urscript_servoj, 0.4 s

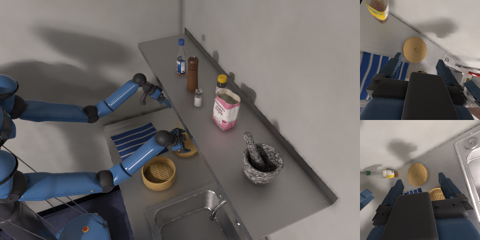R joints -7 48 70 14 -77 23, 804 -74 326, 61 31 -73, -8 -89 -45, 94. L joints 5 53 67 14 -85 18, 809 225 337, 56 -20 -80, 22 -90 37, 94. Torso joints 830. Camera 447 -878 1401, 26 64 -72, 92 -38 0
servoj([-0.1205, 0.8442, 1.2219, 0.2468, -1.3513, 0.3985]) # right
rq_move(0) # right
servoj([0.0874, 0.9189, 1.1643, 0.2482, -1.4898, 0.3117]) # left
rq_move(0) # left
set_torso([0.830])

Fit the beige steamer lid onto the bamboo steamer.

servoj([-0.1877, 0.8962, 1.1073, 0.2334, -1.0281, 0.5152]) # right
servoj([0.1001, 0.9385, 1.1641, 0.2946, -1.2799, 0.4402]) # left
